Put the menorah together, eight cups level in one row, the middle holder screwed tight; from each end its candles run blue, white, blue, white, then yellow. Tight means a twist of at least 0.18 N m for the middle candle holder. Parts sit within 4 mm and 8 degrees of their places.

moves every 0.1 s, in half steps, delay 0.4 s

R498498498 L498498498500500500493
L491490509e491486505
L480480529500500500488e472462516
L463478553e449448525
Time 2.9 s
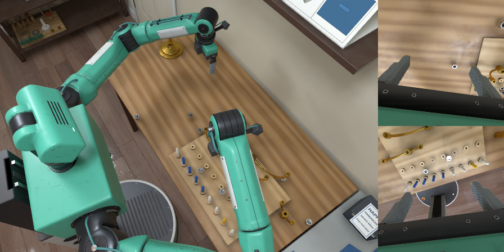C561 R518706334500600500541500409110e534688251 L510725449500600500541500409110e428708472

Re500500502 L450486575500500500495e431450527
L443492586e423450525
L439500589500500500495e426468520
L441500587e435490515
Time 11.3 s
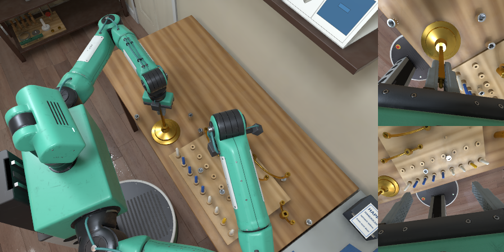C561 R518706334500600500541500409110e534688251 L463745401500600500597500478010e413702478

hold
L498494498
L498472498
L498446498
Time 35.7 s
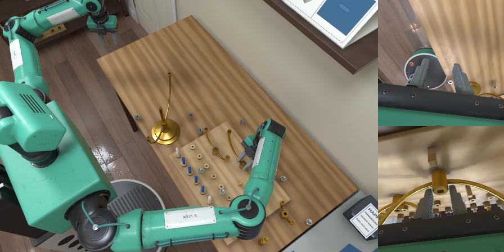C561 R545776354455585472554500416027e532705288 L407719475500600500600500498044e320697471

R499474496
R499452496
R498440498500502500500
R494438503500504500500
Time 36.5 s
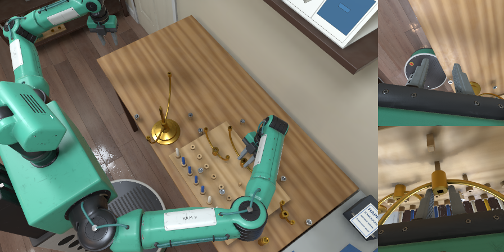C561 R545765355455585472553500415027e532700286 L407719475500600500600500498044e320697471

R429446572500520500500e493478541 Le506504503
R429452572502520500500e491480542
R428454568500520502500e491486538 Le508504501
R426450562500522502500e492484533
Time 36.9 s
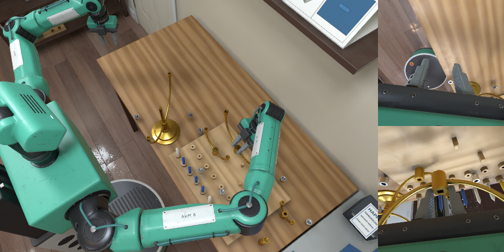C561 R534752368451585478540500408027e532694291 L407719475500600500600500498044e319697471

R421454555502522500500e492478527
R414456550502520500500e491480525
R411454544500520502500e491480523
R408452539500522502500e491474523
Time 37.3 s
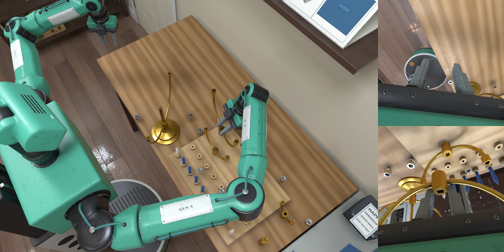C561 R516741385448584487523499403027e530690299 L407719475500600500600500498044e320697471

R407452531502522500500e492472515
R406450525502520500500e490470517
R406450519502520502500e490468513
R405452513502520502500
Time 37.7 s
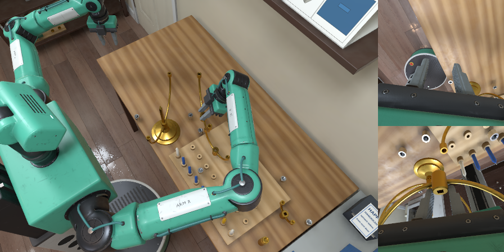C561 R496732395447585495507499400027e528684303 L407719475500600500600500498044e320697471

R402458509500522502500
R404468509500522500500
R424486506502518500500
R448500505502514502500
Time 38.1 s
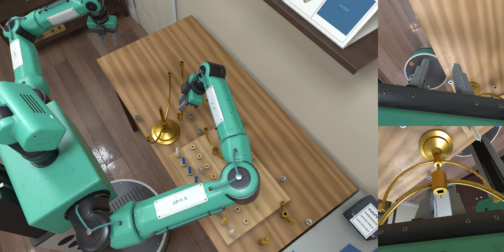C561 R478723399447585503493500400027e526677305 L407719475500600500600500498044e320697471

R476502501500508502500
hold
hold
R499496496502500500500
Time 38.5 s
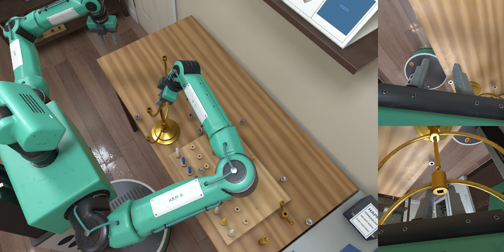C561 R461720401448585511479500402027e524672308 L406719475500600500600500498044e320697471

hold
R500498498
R502508498500502500500
R501518496e502506500
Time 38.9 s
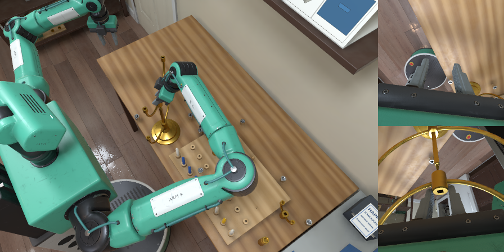C561 R460720401448584511478500402027e524671308 L407719475500600500600500498044e320697471

R501522496e501506504
R499520496
R498520498
R499518496
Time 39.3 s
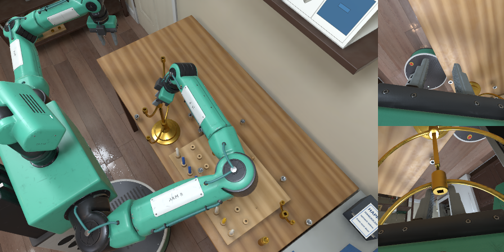C561 R461722401448584512477500403027e524672308 L407719475500600500600500498044e320697471

R499510496
hold
hold
hold
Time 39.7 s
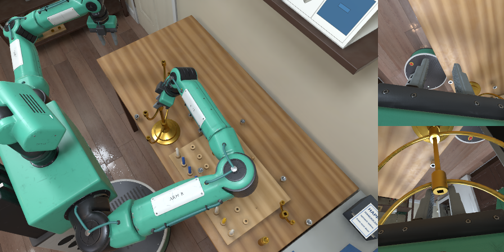C561 R461727401448585512477500403027e525674308 L407719475500600500600500498044e320697471

R499496496
hold
R499496494
hold
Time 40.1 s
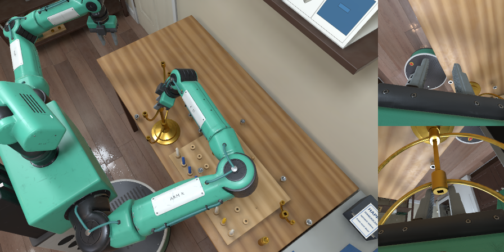C561 R461728401448585512477500403027e525674308 L407719475500600500600500498044e320697471

hold
R499524494
R501554494
R501574496500500500500
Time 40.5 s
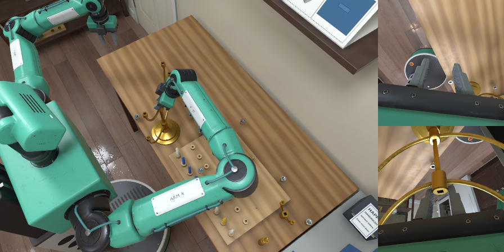C561 R461728401448584512477500403027e525674308 L407719475500600500600500498044e320697471

R502580498e504536512
R501574496
R501564496
R501546496
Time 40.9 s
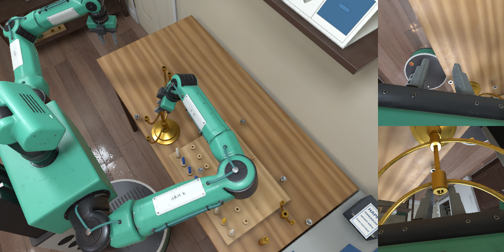C561 R461741401448584512477500403027e526680309 L407719475500600500600500498044e320697471

R501528496
R501510496
hold
hold
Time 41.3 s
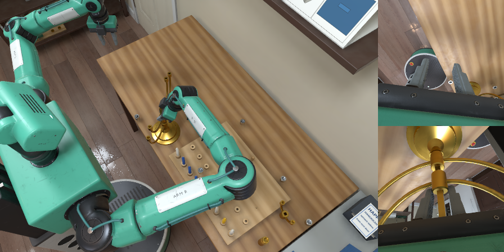C561 R461753401448584512477500403027e526687311 L407719475500600500600500498044e320697471

R499500496500500500515
hold
hold
R502500498
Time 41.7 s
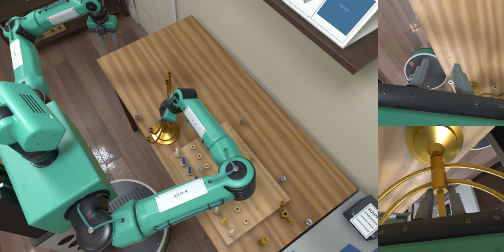C561 R461754401448584512477500403027e527688311 L407719475500600500600500498044e320697471

R502484498500502498500
R501454496
R501424496499506496500
R503404496497514490500e487426494
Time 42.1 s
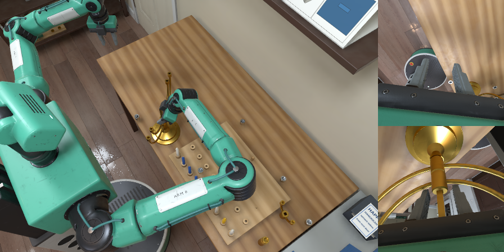C561 R461754401448584512477500403042e527688311 L407719475500600500600500498044e320697471

R508394497494520485500e479402491
R513394494492524483500
R524412487491528481500
R542438480491530481500
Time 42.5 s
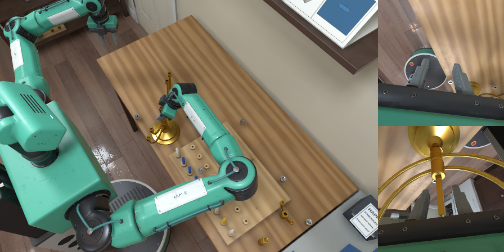C561 R462737401454587515469500405042e525677308 L407719475500600500600500498044e320697471

R555480472489528481505
R564528467490526483500
R568560465490524485500e505496477
R568574463492522487500e507504479
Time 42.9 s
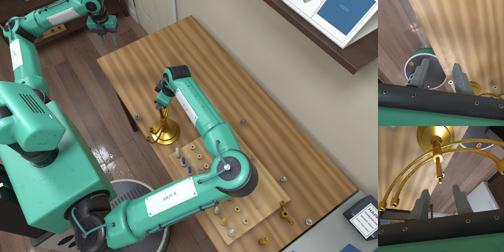C561 R467721399468593517452499412042e520658303 L407719475500600500600500498044e320697471

R571574460492520487500
R577570457490520487500
R584558452488520489503
R588546448488520489500e510510468
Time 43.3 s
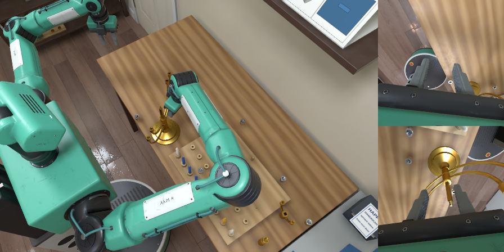C561 R482732392482597514437499423047e521656298 L407719475500600500600500498044e320697471

R592538445490520489497e508506467
R596530445490520489500e508508467
R584528452488520489500
R560532466489516491500
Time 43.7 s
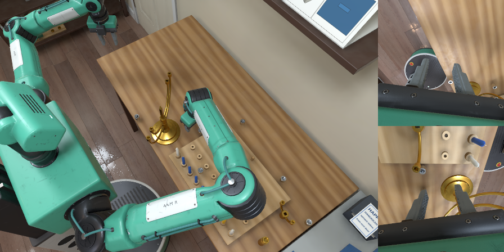C561 R500746382491599508425499433050e523660291 L407719475500600500600500498044e320697471

R532528482493510493500
R511512490
hold
R497498496500500500500
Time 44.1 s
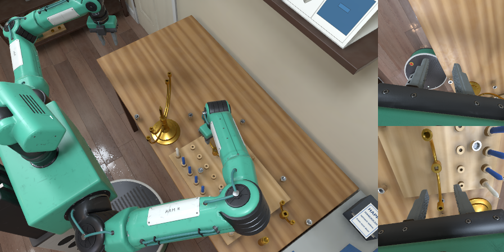C561 R518753372499600501417500445046e525661286 L407719475500600500600500498044e320697471

hold
R500514498
R498538500
R496560501500500502500
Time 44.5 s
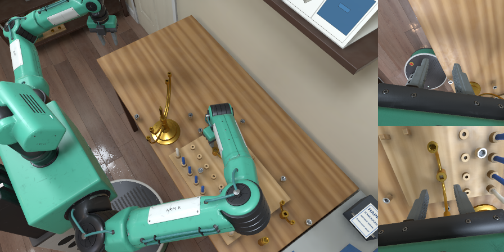C561 R520755371501600500416500446046e525662286 L407719475500600500600500498044e320697471

R498572500e520562513
R500574498
R499568496
R498552498
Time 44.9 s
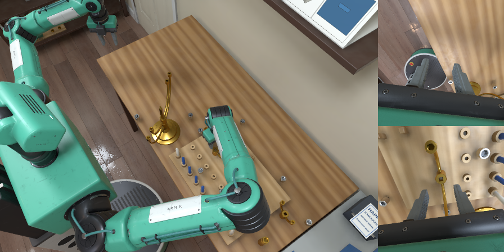C561 R519763372500600500416500446046e526666288 L407719475500600500600500498044e320697471

R498536498
R499522496
hold
hold
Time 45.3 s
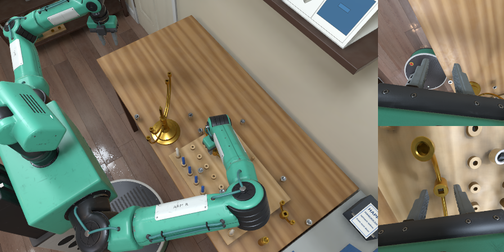C561 R519778372499600500416499446046e529677291 L407719475500600500600500498044e320697471

R500496498500500500472
hold
hold
hold
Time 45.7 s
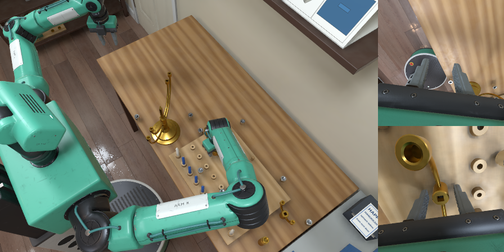C561 R519781372500600500416500446046e530678292 L407719475500600500600500498044e320697471

hold
hold
hold
hold
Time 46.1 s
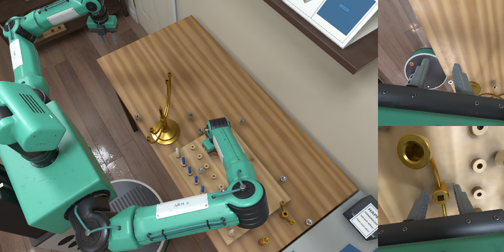C561 R519780372500600500416499446046e530678292 L407719475500600500600500498044e320697471

hold
hold
hold
hold
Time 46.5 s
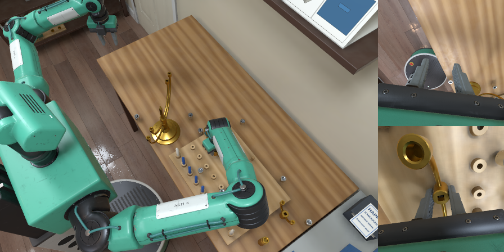C561 R519780372500600500416500446027e530678292 L407719475500600500600500498044e320697471

R500500500
hold
hold
R500476498
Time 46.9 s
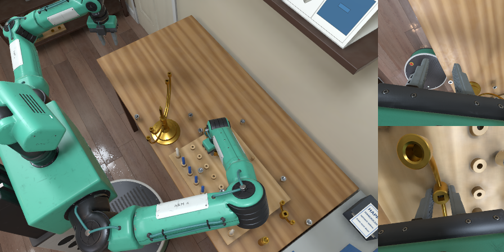C561 R519780372500600500416500446027e530678292 L407719475500600500600500498044e320697471

R500452498
R500438500502502500500
R494438503502506500500
R472432514500516500500e487460510
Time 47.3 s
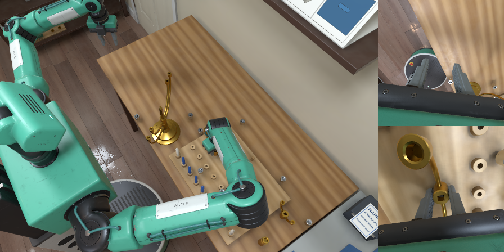C561 R519779372499600500416499446027e529678291 L407719475500600500600500498044e320697471

R449424525500524500500e479450527
R432422535500528500500e477450537
R420424537500530500500e474452544
R418430537500530500500e470454548
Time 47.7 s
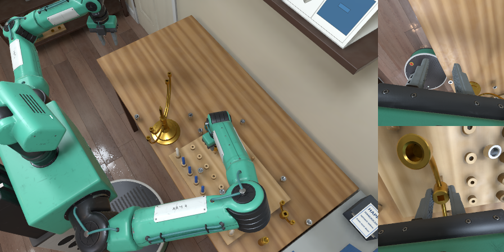C561 R515764374499600500411499454027e528670290 L407719475500600500600500498044e320697471

R418434539500528500500e468456551
R418434539500528502500e464456551
R418432537500530502500
R418434537500530500500
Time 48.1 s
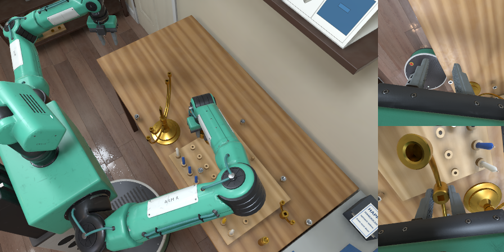C561 R498748383500600500403500475027e522659298 L407719475500600500600500498044e320697471

R420438539500530500500
R418438539500532500500
R420442537500532500500
R435464527502526500500e455470538
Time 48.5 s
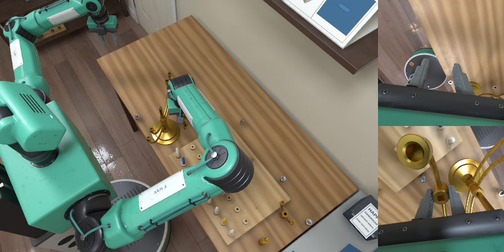C561 R483736391500600500400499495027e513648309 L407719475500600500600500498044e320697471

R456486516502520502500e468482529
R479496507500512502500e484496518
hold
hold
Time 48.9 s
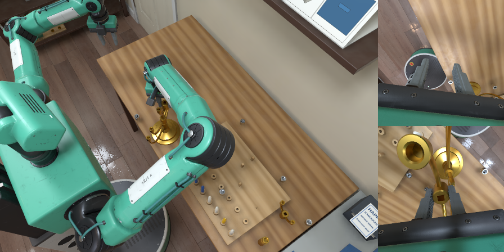C561 R465725400500600500402500520027e502640319 L407719475500600500600500498044e320697471

R499496496
hold
hold
hold
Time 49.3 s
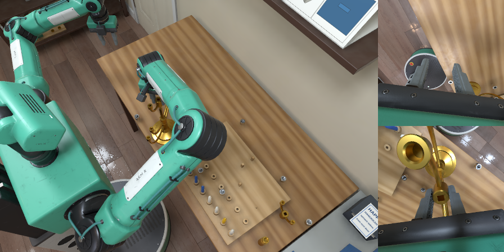C561 R463725401499600500403499523027e500639320 L407719475500600500600500498044e320697471

R499496496
hold
hold
R499508496
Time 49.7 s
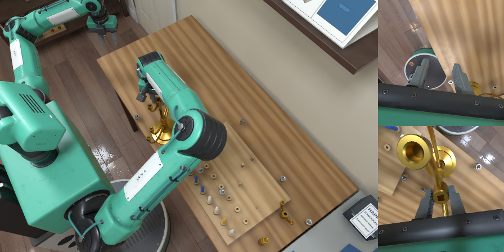C561 R463725401499600500403499523027e500639320 L407719475500600500600500498044e320697471

R499518496
R499522496
R499520496
R497518496
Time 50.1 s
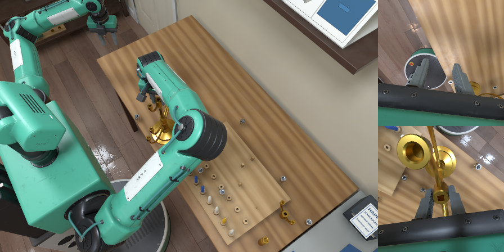C561 R463726401499600500403499523027e500639321 L407719475500600500600500498044e320697471

R497516496502498498500
R499510496
hold
hold
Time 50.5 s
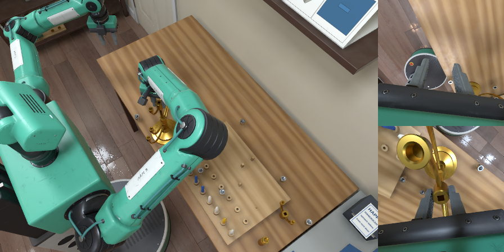C561 R463731401499600500403499523027e501641322 L407719475500600500600500498044e320697471

R497496496
R497500496
R497524496
R497550496
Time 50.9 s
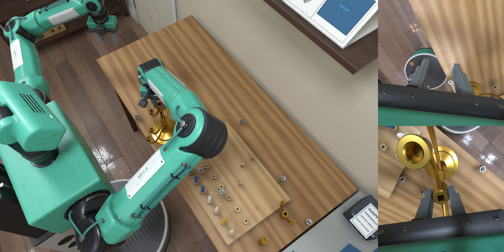C561 R463733401500600500403500522027e501641323 L407719475500600500600500498044e320697471

R497564496
R497562496
R497546496
R497526496
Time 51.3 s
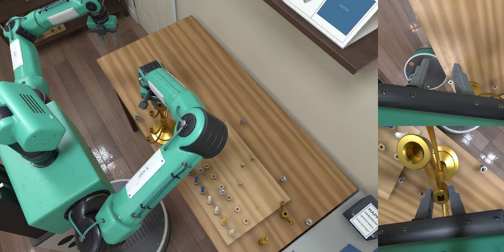C561 R463738401500600501403500522027e501644325 L407719475500600500600500498044e320697471

R497510496
hold
hold
R497500496500500500515
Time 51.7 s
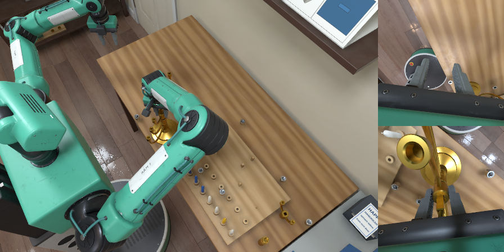C561 R463749401500600500403500522027e502649329 L407719475500600500600500498044e320697471

hold
hold
hold
R499484496
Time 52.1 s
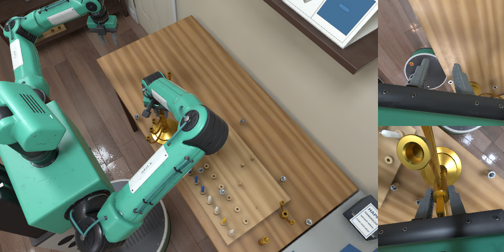C561 R463749401500600500403500522032e502649329 L407719475500600500600500498044e320697471

R499458496e494482489
R501430496500498500500e495470476
R505408491500494500500e497468466
R514398484500492500500e504468455
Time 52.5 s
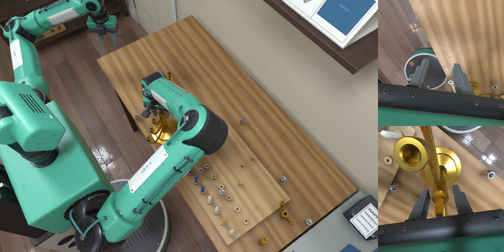C561 R463749401500600500403500522042e502648329 L407719475500600500600500498044e320697471

R527398476500490500500e509472446
R542410464500488500500e518480437
R556430450500486500500e527492428
R569454440500486500500e532502423
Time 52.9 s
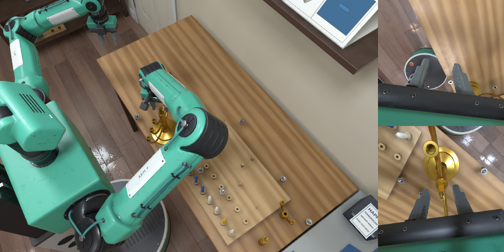C561 R464730399500600500402500519042e502641320 L407719475500600500600500498044e320697471

R576478435498486500500e536512423
R580498431498488500500e538520422
R581512431500490500500e538528422
R584522432500490500504e534534425
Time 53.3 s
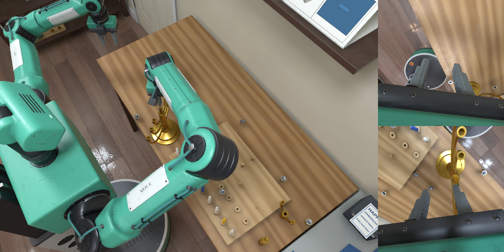C561 R476715390500600501400500509042e507638303 L407719475500600500600500498044e320697471

R582530435500490500500e531538431
R580534437500492498497e528540436
R579536439500492498500e522538439
R578538437498492500500e520540437
